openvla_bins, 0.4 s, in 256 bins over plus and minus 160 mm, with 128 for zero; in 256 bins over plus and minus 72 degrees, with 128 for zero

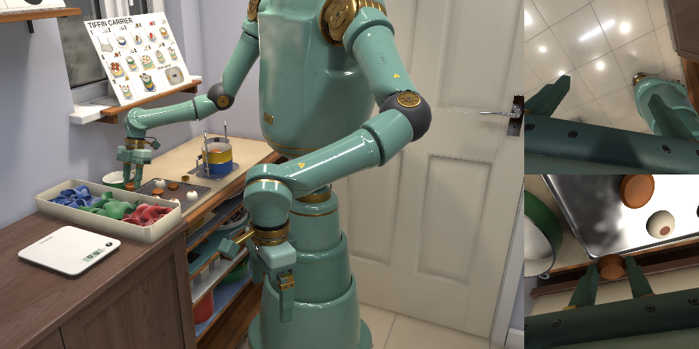R -437 31 1545, -12 98 13, 89 16 -43, 38. L 16 217 832, 3 92 40, -41 -35 84, 110. Base. Camera 1489, -3 -92 -40

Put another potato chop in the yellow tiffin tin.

143 115 142 127 122 125 80 128 128 128 128 128 128 255 128 128 128
